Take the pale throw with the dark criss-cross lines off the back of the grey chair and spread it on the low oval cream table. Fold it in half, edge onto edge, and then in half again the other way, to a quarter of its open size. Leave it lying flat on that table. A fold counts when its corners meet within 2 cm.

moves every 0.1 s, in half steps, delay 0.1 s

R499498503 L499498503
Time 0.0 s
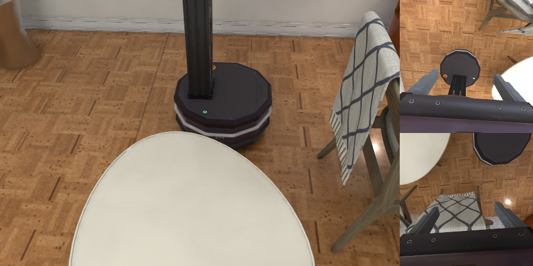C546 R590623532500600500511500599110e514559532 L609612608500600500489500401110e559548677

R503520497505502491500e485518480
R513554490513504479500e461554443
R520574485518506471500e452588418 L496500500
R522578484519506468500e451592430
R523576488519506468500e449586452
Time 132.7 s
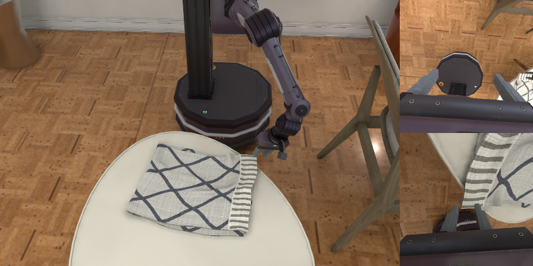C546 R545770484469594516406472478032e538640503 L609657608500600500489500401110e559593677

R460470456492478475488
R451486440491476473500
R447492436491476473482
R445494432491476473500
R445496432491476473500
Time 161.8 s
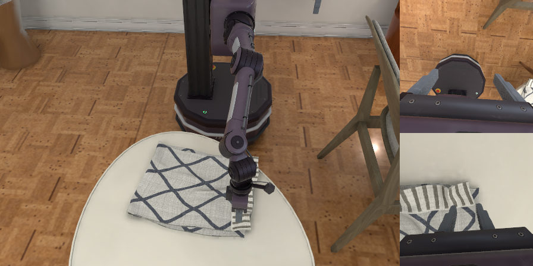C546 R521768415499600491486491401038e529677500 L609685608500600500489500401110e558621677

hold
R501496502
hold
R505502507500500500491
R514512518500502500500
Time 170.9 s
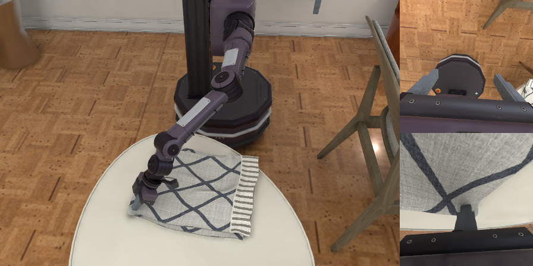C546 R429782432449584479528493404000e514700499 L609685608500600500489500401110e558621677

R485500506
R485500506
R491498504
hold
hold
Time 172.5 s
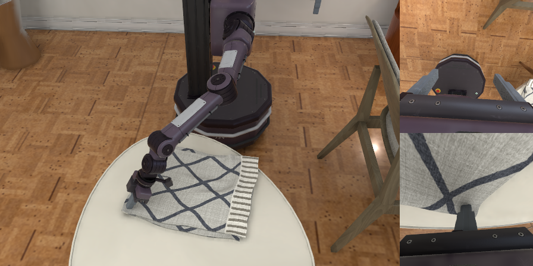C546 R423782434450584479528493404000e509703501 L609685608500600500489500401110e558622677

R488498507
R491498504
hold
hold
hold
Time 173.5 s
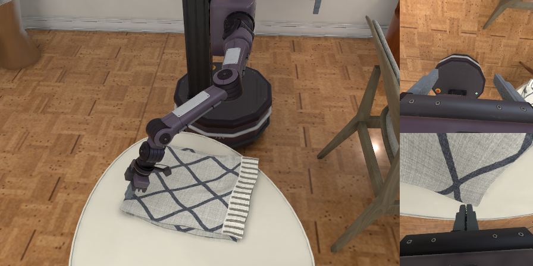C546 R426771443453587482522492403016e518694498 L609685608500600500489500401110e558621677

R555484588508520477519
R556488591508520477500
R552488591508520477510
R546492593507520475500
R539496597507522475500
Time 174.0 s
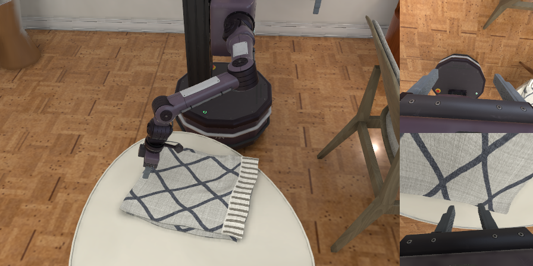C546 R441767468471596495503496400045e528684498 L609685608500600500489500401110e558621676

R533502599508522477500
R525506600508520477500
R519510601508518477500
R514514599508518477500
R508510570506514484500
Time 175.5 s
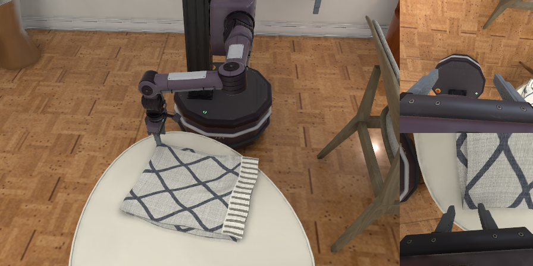C546 R449772508502600508476509403045e519690498 L609685608500600500489500401110e558621676

hold
R502514499497504499500
R505530496497508499500
R505536496498510501500
R505536496496510502500e502508499
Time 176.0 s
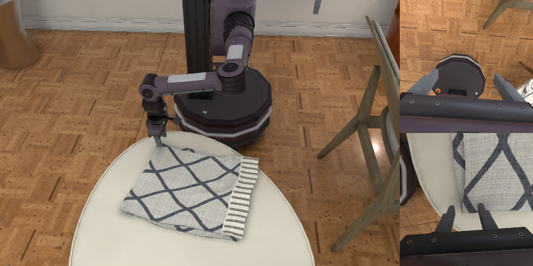C546 R450777508502600507471507405045e518690498 L609685608500600500489500401110e558621676

R505534496496510502500e502512499 Le501502497
R504532494498508501500
R501518497498504501500
R503508501
hold
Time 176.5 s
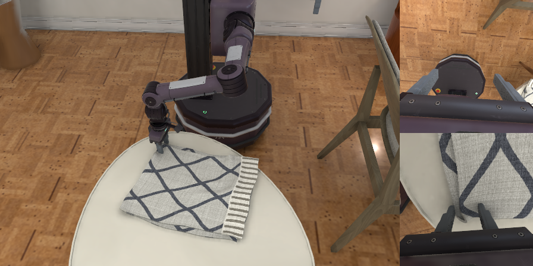C546 R451783506502600504466505406045e518692498 L609685608500600500489500401110e558621676

hold
R501502502502500499492
hold
hold
hold
R501502502499500498504
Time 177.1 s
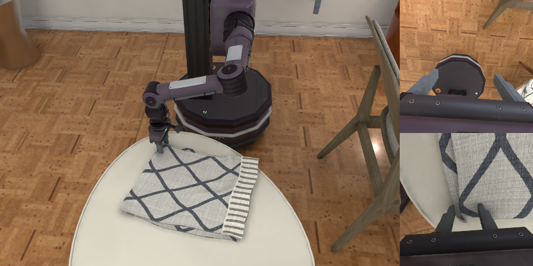C546 R451783506502600505466505406037e519692498 L609685608500600500489500401110e558621676

hold
R501502502500500500493
R500502500
R499502498502500499490
R498502496502500499490
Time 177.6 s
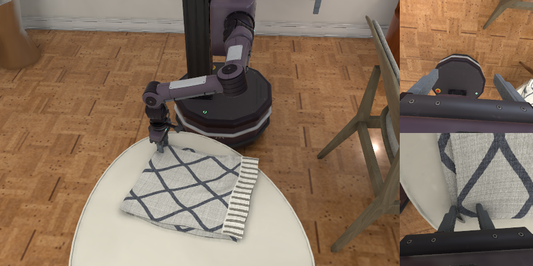C546 R451783506502600505465505406038e519692498 L609685608500600500489500401110e558621676

R498502494499500498490
R498502496499500498490
R498500496500500500490
R498500496502500499490
R498500496502500499491
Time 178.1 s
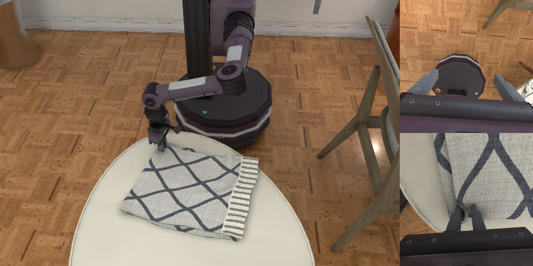C546 R450783505502600505465505406011e518693498 L609685608500600500489500401110e558622676

R498498496500500500495
R498498494500500500495
R498498494
R498498496
hold
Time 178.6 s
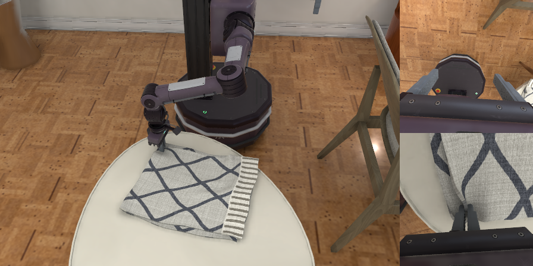C546 R450783503502600505465506407004e518693498 L609685608500600500489500401110e558622676

R497498499498500501490
hold
hold
hold
R493496509
R487492521
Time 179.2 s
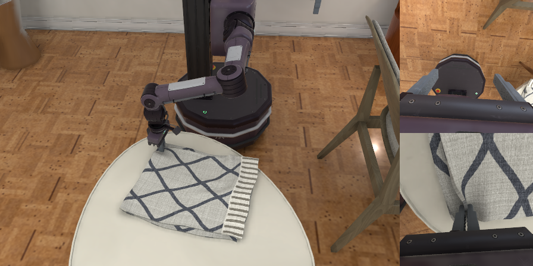C546 R450783503502600505465505406003e518693498 L609685608500600500489500401110e558621676

R490492528
R496496532
R503498538
R507500543
R512500543
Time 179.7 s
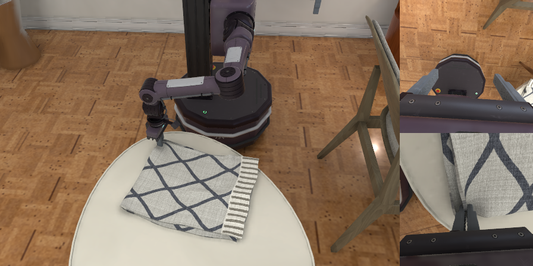C546 R448782512501600504465505406003e517694499 L609685608500600500489500401110e558621676

R512500543
R512502543
R511502541
R506500525
hold
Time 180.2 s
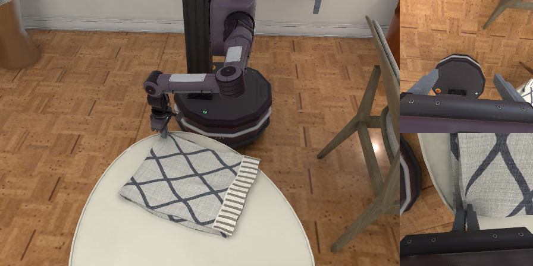C546 R452782523501600504465504406003e517694499 L609685608500600500489500401110e558621676

R499500503
hold
R499500503499500498535
hold
R498498501
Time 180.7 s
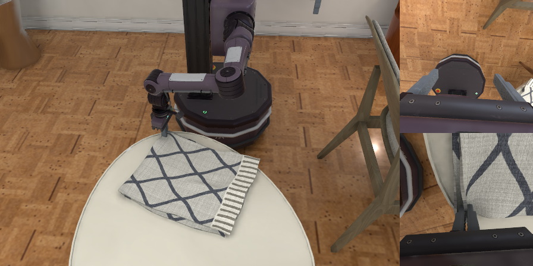C546 R452782523502600504465505406003e517695499 L609685608500600500489500401110e558621676

hold
hold
hold
hold
hold
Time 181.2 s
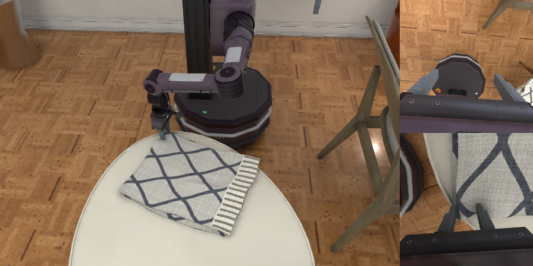C546 R452782523502600504465505406038e516695499 L609685608500600500489500401110e558621676

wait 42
R501500502
R503498507
R504498514
R504498514
R503498512
hold
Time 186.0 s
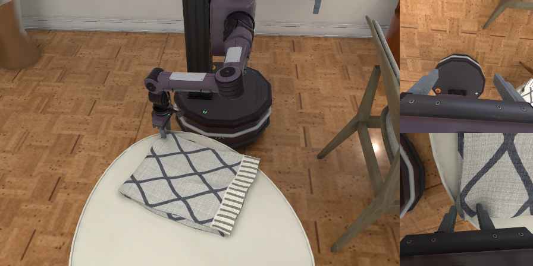C546 R453782526502600504465505406038e517695499 L609685608500600500489500401110e558621676

R501498502
hold
hold
R506470498
R511442491
R519446468e535464496
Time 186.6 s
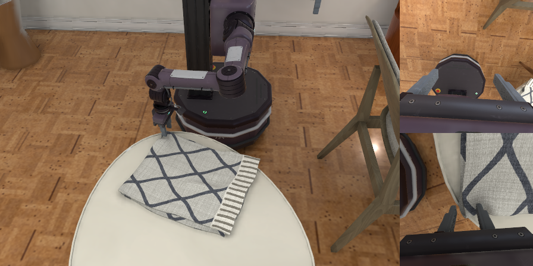C546 R454775525502600504465505406038e519691498 L609685608500600500489500401110e558621676

R526464443500500500503e545460498
R529480420498500501500
R534490405496502502506
R536492400
R532492406498502501500
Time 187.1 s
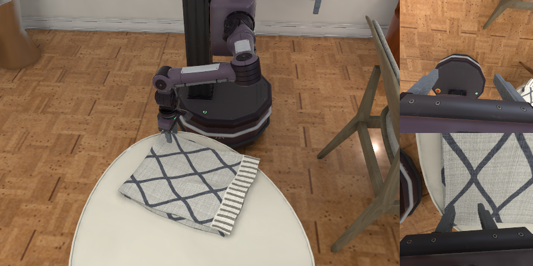C546 R463770503501600503464503407044e532679499 L609685608500600500489500401110e558621676

R518496445e512468508
R504498483e495466509
R500498500497500499500e487466510
Re488462512
Re487460514
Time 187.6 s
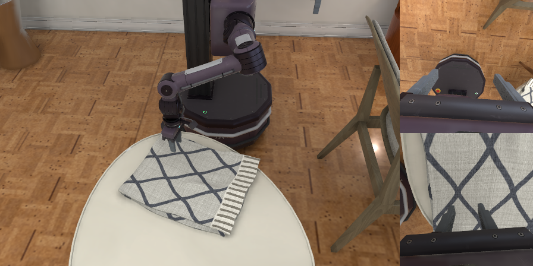C546 R465769495501600502463502407044e531669502 L609685608500600500489500401110e558621676

Re485460515
R498500501e481460517
Re480460519
Re479460522
Re477460523
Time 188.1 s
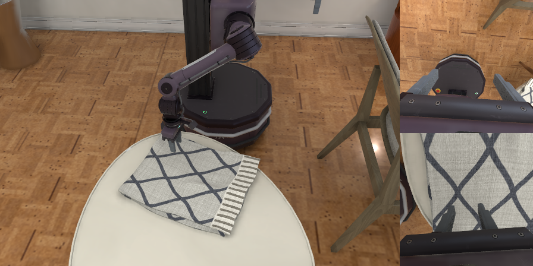C546 R465769495501600502463502407044e526658507 L609685608500600500489500401110e558622676

Re475462524
Re474464526
Re470466528
Re469468529
Re469470529
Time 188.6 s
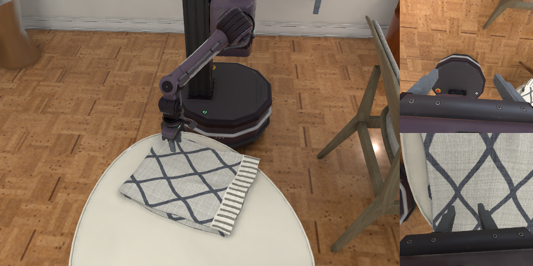C546 R465769495501600502463502407044e518648515 L609685608500600500489500401110e558622676

Re468474531
Re466476532
Re464478533
Re464482533
Re464486533
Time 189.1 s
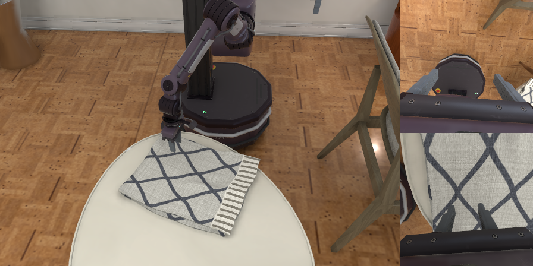C546 R465769495501600502463502407044e508641524 L609685608500600500489500401110e558622676

R506498478
R516496435498502501500e507512480
R522498404e512524467
R524500397496500502500e502530469
R519502396496500502500e496534471
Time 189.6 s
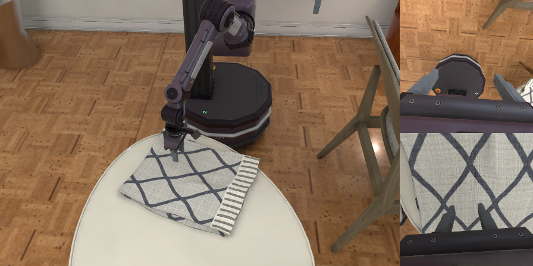C546 R470769477500600500463501407044e507645521 L609685608500600500489500401110e558621676

R516502395496502502500
R515504396
R512504395e487556464
R509506394496502502500
R509506394
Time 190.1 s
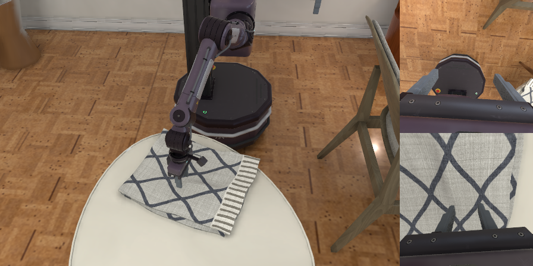C546 R473771447500600499461499408044e504659511 L609685608500600500489500401110e558621677

R511506398
R509504403496502502500
R508502421
R506500458
R502498488
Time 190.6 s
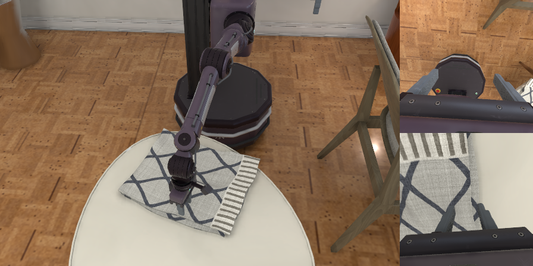C546 R476772424499600498460497408044e505679503 L609685608500600500489500401110e558621677

hold
hold
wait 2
R499496503
hold
hold
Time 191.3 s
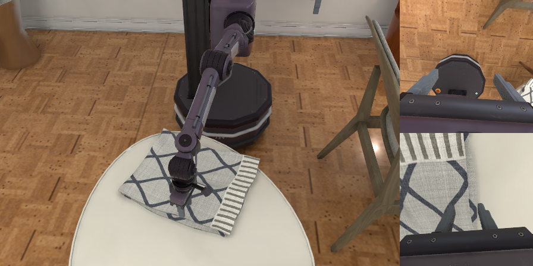C546 R476772424499600497460497408044e505679503 L609685608500600500489500401110e558621677

hold
R474514515499498498503
R449528528499496498500
R453534527500496500500
R467534519
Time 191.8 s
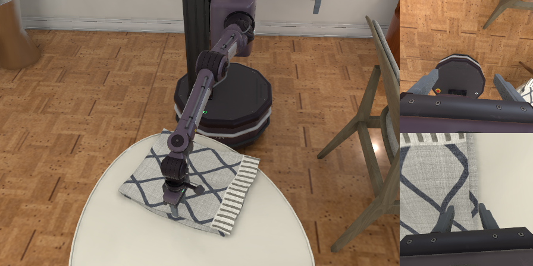C546 R468777428499600497462497407047e500682505 L609685608500600500489500401110e558621677

R482530510498498501500
R492526501
R500520504e496542500
R505510507
hold
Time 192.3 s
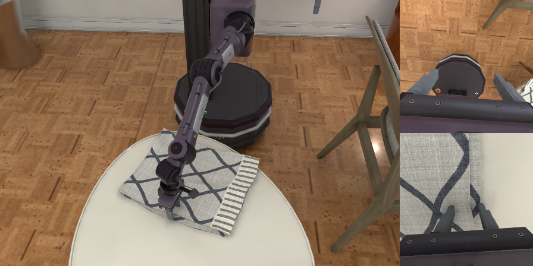C546 R465784429499600496463496407047e497689505 L609685608500600500489500401110e558621677

hold
hold
R501502502500500500492
hold
hold
R503502503500500500500
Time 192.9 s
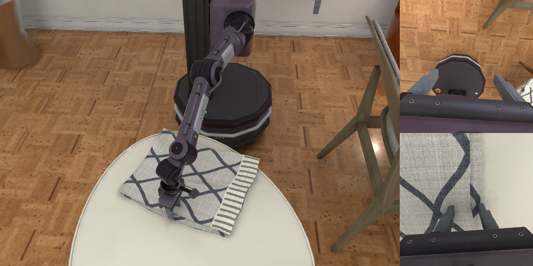C546 R465784429499600496463496407047e497689505 L609685608500600500489500401110e558621676

hold
hold
R500502500500500500492
R501502502
R503502503498500501491
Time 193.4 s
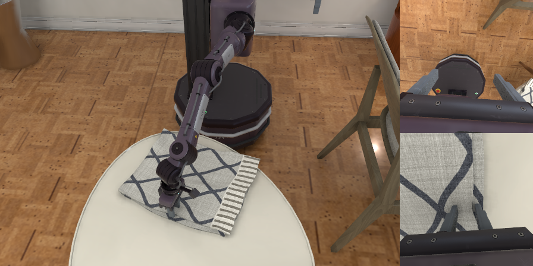C546 R466784430499600498463497407032e497689505 L609685608500600500489500401110e558621676

R504502505
R503502507498500501490
R504502509
R504502509500500500492
R506500508501500497492
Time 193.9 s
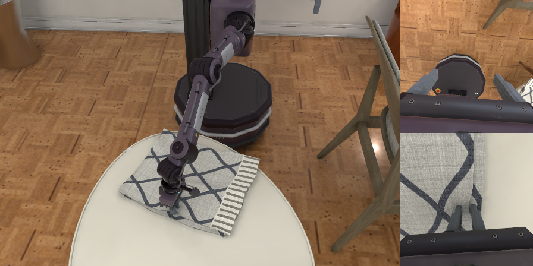C546 R466784431498600496463496407012e496686506 L609685608500600500489500401110e558621676

R507500510501500497494
R507500510500500500495
R507502510
R506502508
R505502507
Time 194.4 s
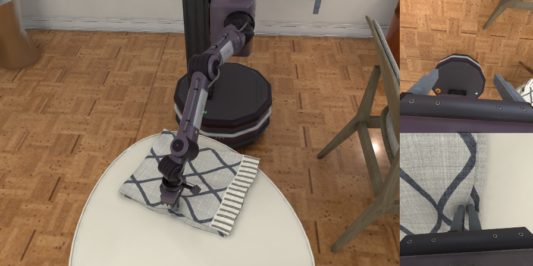C546 R467783433498600496463496407008e495684507 L609685608500600500489500401110e558621676

R505502507
hold
hold
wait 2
R503502503501500497515
hold
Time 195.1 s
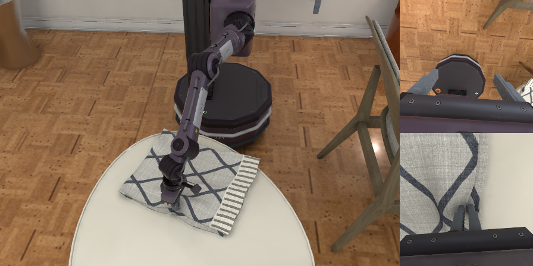C546 R467783433499600496463496407008e495683507 L609685608500600500489500401110e558621676

R503502503500500500500
hold
hold
R499498498
R498498494
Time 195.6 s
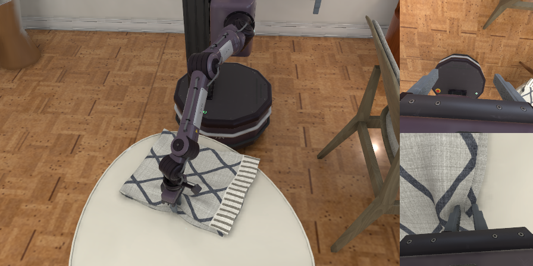C546 R467783433499600497463496407022e495683507 L609685608500600500489500401110e558621677

R496494491
R496492491
R496492495
hold
hold
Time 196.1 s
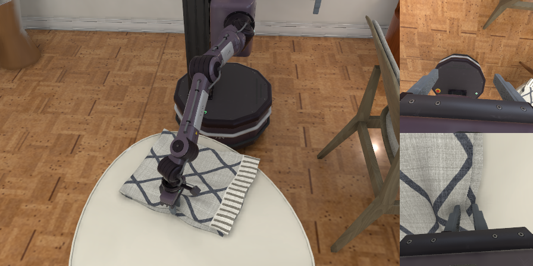C546 R466782431499600497463497407023e496685506 L609685608500600500489500401110e558621677

hold
hold
hold
R501498502
R503498501
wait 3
R499490503498500501510
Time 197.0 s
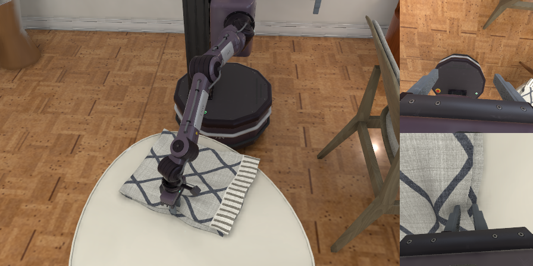C546 R467782431499600497463496407023e496685506 L609685608500600500489500401110e558621677

R499484503496500502519
R499480503494500502500
R499484503494500501500
R500494504
R502502504
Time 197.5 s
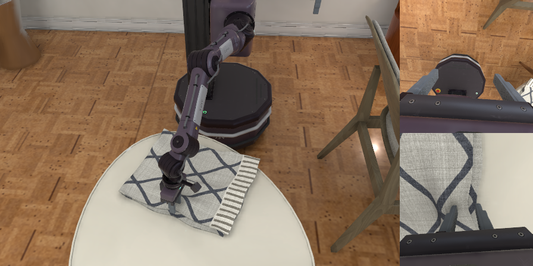C546 R466779431498600493463492408042e494680508 L609685608500600500489500401110e558621677

R501510502
R501516502
R501518502
R501516502
R501508502
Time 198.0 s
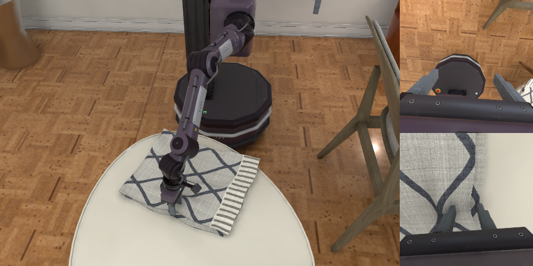C546 R467783432498600493463493408042e494683507 L609685608500600500489500401110e558621677

hold
hold
R501502502498500501494
hold
hold
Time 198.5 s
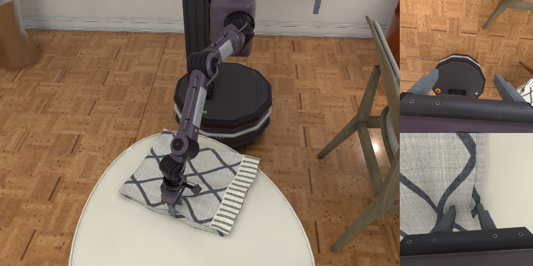C546 R467783432497600492463492408041e494682507 L609685608500600500489500401110e558621676

hold
hold
hold
R500502500500498500494
R499502503
